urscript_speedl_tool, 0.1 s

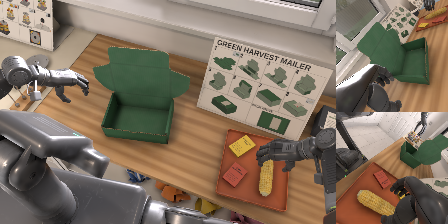R 329 875 369, 0 100 0, -94 0 33, 62, tips 15 8 125, 21 85 126, 4 85 125, -12 86 122, -28 88 110. L -352 776 604, 8 100 5, -87 9 -48, 50, tips 15 -14 124, 21 -80 126, 4 -79 125, -13 -80 121, -28 -82 110. Base. Camera 1728, -2 83 56, 100 3 0

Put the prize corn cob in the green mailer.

speedl(in_tool([-0.003, 0.012, 0.079, 0.00, 0.00, -0.09]), a=5) # right
rq_move(92) # right
set_thumb([0.000, 0.000, 0.000]) # right
set_index([0.000, 0.000, 0.000]) # right
set_middle([0.000, 0.000, 0.000]) # right
set_ring([0.000, 0.000, 0.000]) # right
set_little([0.000, 0.000, 0.000]) # right
speedl(in_tool([0.000, 0.000, 0.000, 0.00, 0.00, 0.00]), a=5) # left
rq_move(121) # left
set_thumb([0.000, 0.000, 0.000]) # left
set_index([0.000, 0.000, 0.000]) # left
set_middle([0.000, 0.000, 0.000]) # left
set_ring([0.000, 0.000, 0.000]) # left
set_little([0.000, 0.000, 0.000]) # left
set_base([0.000, 0.000, 0.00])
